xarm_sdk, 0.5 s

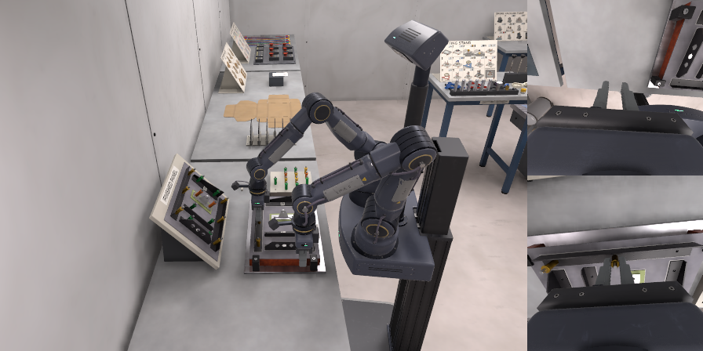R 495 0 942, 0 0 -100, 13 -99 0, 15. L 299 356 1074, 0 0 -100, 13 -99 0, 22. Base. Camera 255 1279 1966, 14 -83 -54, -99 -15 -3
right.set_servo_cartesian([495.3, 0.1, 941.9, 179.8, -0.2, 7.4])
right.set_gripper_position(114)
left.set_servo_cartesian([298.9, 356.3, 1073.8, -179.9, 0.1, 7.3])
left.set_gripper_position(173)
base.move(0.0, 0.0, 0.0)

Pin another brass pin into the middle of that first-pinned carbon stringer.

right.set_servo_cartesian([494.8, -0.3, 937.4, 180.0, -0.1, 7.4])
right.set_gripper_position(0)
left.set_servo_cartesian([299.4, 356.6, 1073.5, -179.9, 0.1, 7.3])
base.move(0.0, -0.1, 0.0)
